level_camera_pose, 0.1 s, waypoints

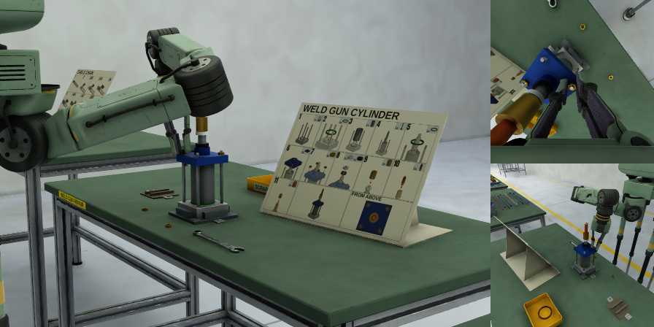R -153 237 1660, 15 99 -3, -97 15 17, 14. Base. Camera 408, 0 17 99, 100 0 0
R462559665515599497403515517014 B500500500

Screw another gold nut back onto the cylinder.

R462559665515599498403515521010
